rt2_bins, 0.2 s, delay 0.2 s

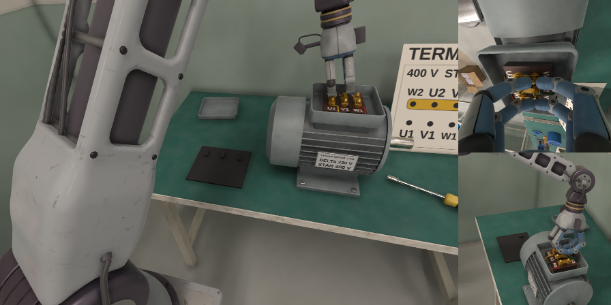R 833 -319 230, -20 -26 -94, 98 -6 -19, 5, tips 19 -11 131, 18 10 131, -18 6 129, -18 -6 129. Base. Camera 275 -214 535, 70 24 -68, 25 -96 -7

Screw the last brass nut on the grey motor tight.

0 126 128 128 128 128 99 255 128 128 128 128 128 128 128 128 128 128 128 128 128 128 128
